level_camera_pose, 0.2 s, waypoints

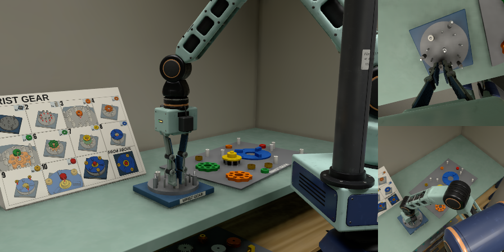R -33 324 959, 0 100 0, 78 1 63, 13. Base. Camera 386, 0 19 98, 100 0 0
R492581490500600500578501563013 B500500500

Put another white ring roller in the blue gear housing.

R492581490500600500578500563028
